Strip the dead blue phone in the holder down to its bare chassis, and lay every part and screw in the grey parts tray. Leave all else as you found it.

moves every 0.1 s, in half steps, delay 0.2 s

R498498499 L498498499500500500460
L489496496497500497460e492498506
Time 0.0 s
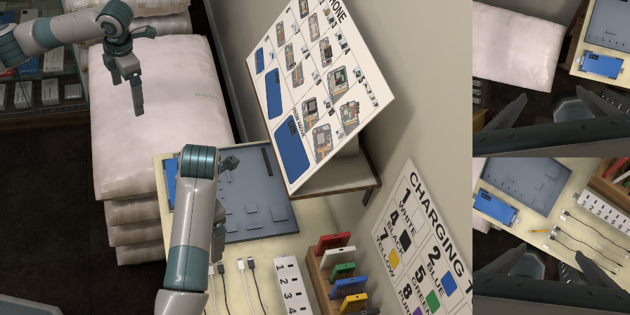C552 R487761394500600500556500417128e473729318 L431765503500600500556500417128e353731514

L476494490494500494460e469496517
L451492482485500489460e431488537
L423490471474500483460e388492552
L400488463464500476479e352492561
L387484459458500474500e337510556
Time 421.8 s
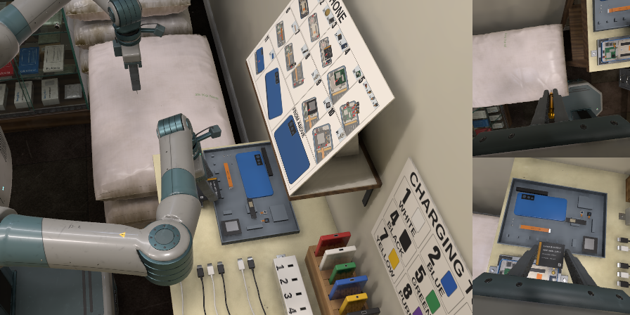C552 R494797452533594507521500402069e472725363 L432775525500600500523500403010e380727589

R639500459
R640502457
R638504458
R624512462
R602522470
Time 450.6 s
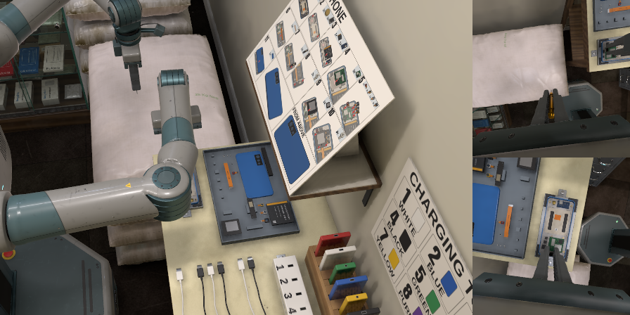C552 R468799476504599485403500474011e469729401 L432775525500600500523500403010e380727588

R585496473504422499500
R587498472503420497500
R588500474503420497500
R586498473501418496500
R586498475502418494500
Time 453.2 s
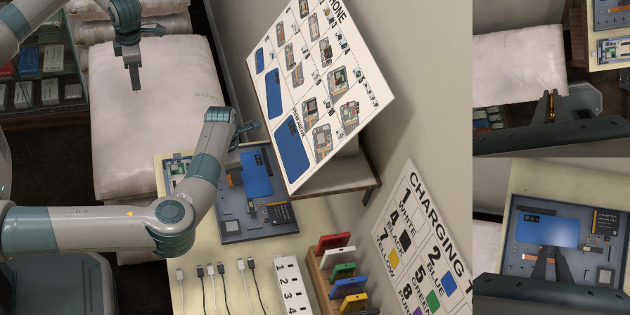C552 R510804465520598504521500402020e472730381 L432775525500600500523500403010e380727589

R390466515
R374480518
R364492519
R361496520
R369498516
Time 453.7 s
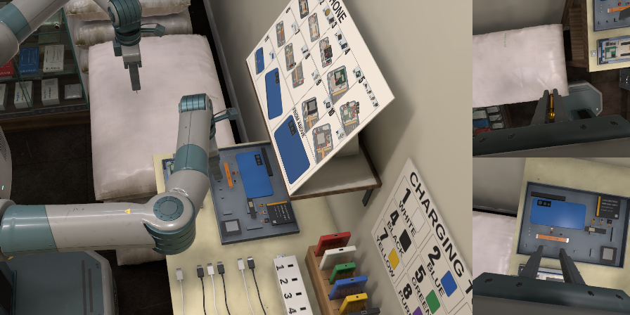C552 R492798468521598505521500402042e472726380 L432775525500600500523500403010e380727589

R382500514
R413508510
R446514505
R472514501
R487508500
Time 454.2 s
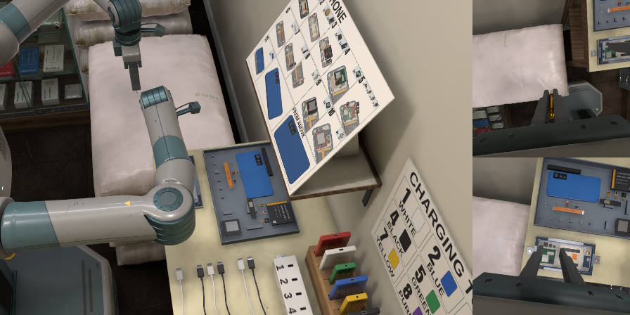C552 R470798472521598504521500402042e472725385 L432775525500600500523500403010e380727589

hold
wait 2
R499502497
R501508498
R499510496
R499510496
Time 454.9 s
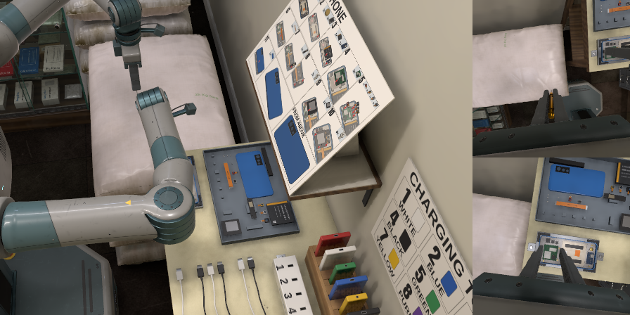C552 R468800472520598504521500402042e472727386 L432775525500600500523500403010e380727589

hold
R499504497
R499502497
hold
R497500501
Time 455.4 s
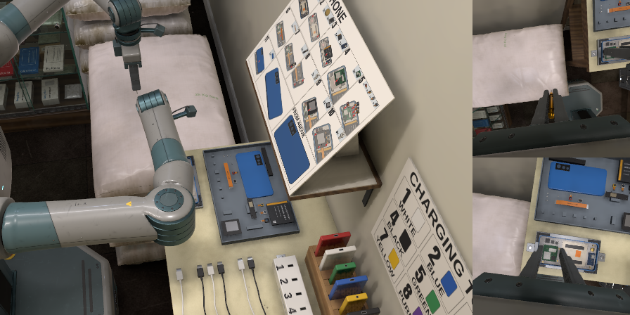C552 R468802472520598504521500402042e472728386 L432775525500600500523500403010e380727589

R497500503
R496500505
hold
R498504499
R497506497
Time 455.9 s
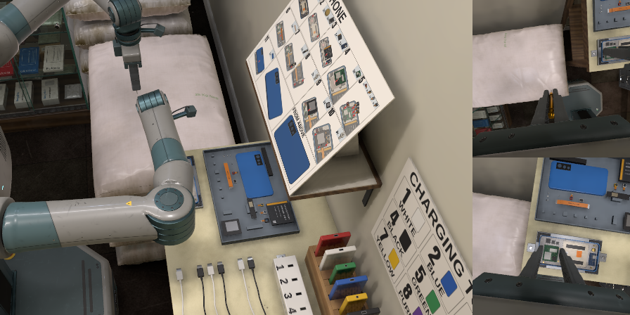C552 R468802472520598504521500402042e471728387 L432775525500600500523500403010e380727589

R497508497
hold
hold
R498500499500500500495
hold
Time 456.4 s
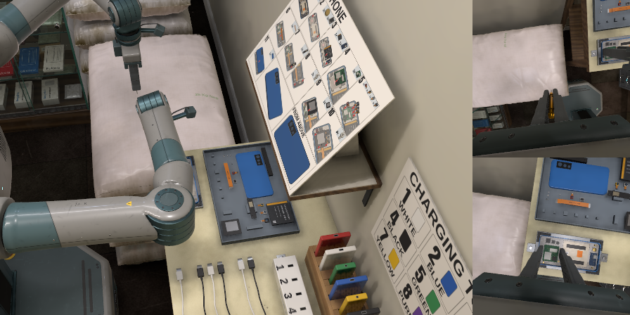C552 R468803472520598504521500402042e471729387 L432775525500600500523500403010e380727589

R499500497500500500495
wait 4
R499496496
R499490496
R499484497
R499480497
R499480497
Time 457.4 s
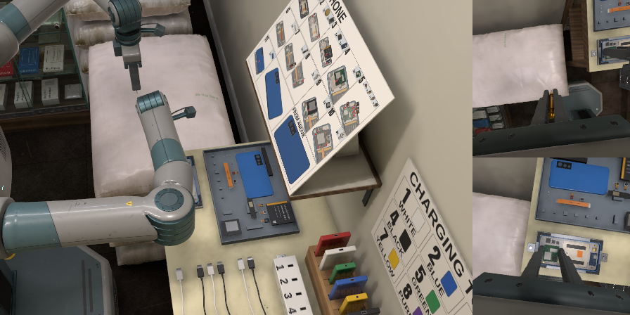C552 R468803472520598504521500402038e472729387 L432775525500600500523500403010e380727589

R498484499
R498488499
hold
R499496497
hold
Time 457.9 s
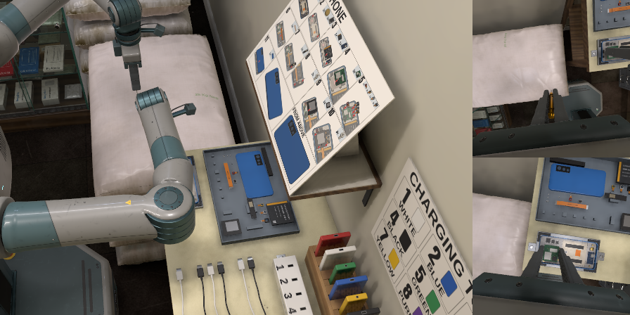C552 R468800472520598504521500402038e472727387 L432775525500600500523500403010e380727589

hold
R514486490
R530474480
R560468463
R586474448
R608482438
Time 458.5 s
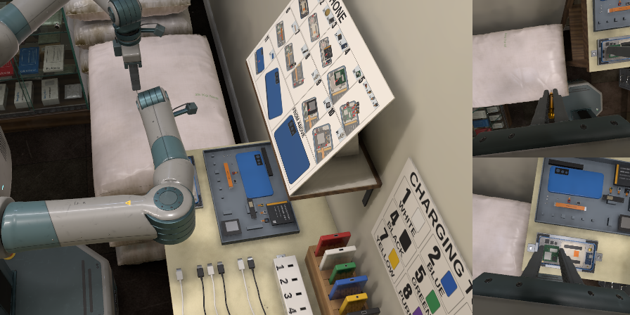C552 R469798471520598504521500402038e472726385 L432775525500600500523500403010e380727589

R620488436
R622492435
R622496436
R620504436
R613516438
